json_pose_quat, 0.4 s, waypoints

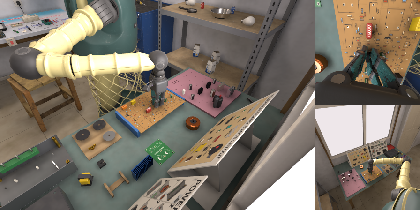R 492 -552 57, 0 0 -100, -68 74 0, 12. Base. Camera 644 -1177 629, -18 71 -68, 97 24 0
{"arm": {"position": [0.492, -0.552, 0.057], "rotation": [0.000, -0.363, 0.932, -0.001], "gripper": 0.012}, "base": [0.000, 0.000, 0.000]}

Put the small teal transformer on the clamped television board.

{"arm": {"position": [0.491, -0.552, 0.051], "rotation": [0.000, -0.363, 0.932, 0.000], "gripper": 0.007}}
